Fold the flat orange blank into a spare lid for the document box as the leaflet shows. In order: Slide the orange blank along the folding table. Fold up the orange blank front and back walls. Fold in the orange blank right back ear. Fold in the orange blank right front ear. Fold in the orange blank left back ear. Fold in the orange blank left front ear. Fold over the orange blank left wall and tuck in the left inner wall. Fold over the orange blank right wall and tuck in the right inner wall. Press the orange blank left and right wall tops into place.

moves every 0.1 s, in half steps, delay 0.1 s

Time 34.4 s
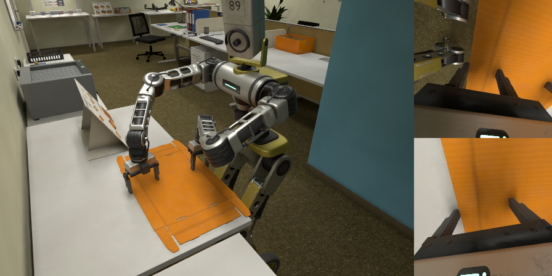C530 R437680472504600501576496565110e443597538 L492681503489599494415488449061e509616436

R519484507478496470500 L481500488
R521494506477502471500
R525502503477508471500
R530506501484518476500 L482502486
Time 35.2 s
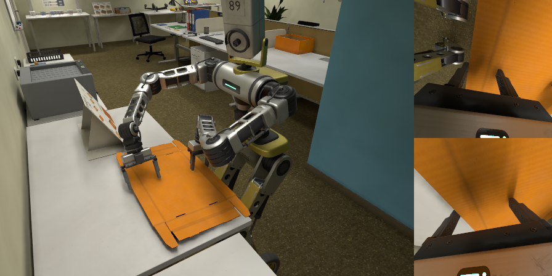C530 R439676470525591465586496551110e436603556 L491681503489599494415487449062e509616436

R529516507499502504500
R531518508499504504500
R531518508499504504500 L478500485495496507507
R531514508499504504500
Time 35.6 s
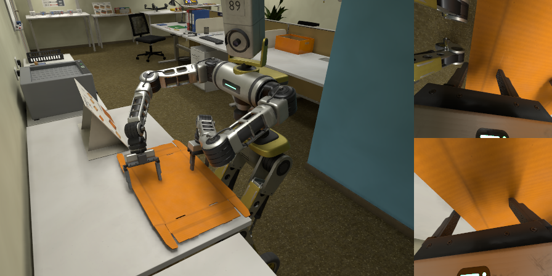C530 R439677470517590461588504548110e436601558 L491681503489599494415488449064e509616435

R531508508500502504500
R534500512514500503500e501472481 L477500487
R536494517529498503500
R539490522537494504500 L479500487
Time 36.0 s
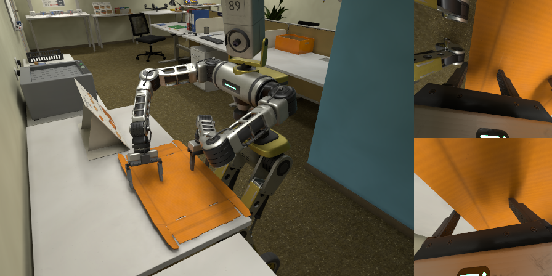C530 R440677470512591460588509546110e435598558 L492681503490599494415488449066e509616436

R541492527542492504500 L479500487498498506500
R543496528542492504500 L481500488
R541498527538494502500 L485500490
R543502526530496499500 L487500490
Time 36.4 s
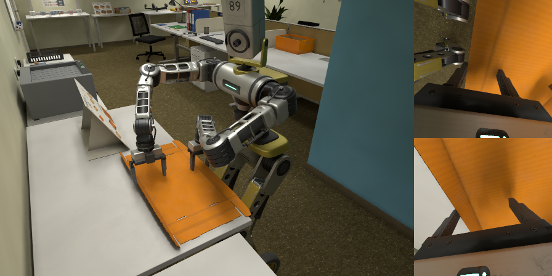C530 R443673473505598483586504550110e438590547 L492681503490599494415488448065e509616436

R542506525523496496500 L488500493499500504500
R535508520513498499500 L490500494
R530510516504498501500 L491500494
R532516517
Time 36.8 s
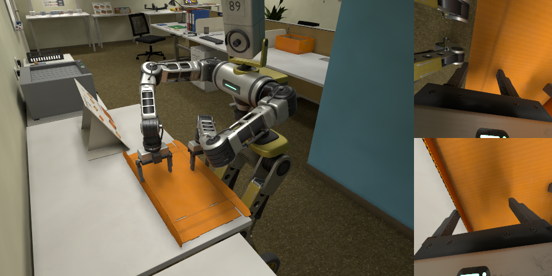C530 R449672477500600500586500552110e440587542 L492681503489599494415488448064e509616436

R536522519
R536532519 L491500494499498502500
R530538516 L493500495
R526534515
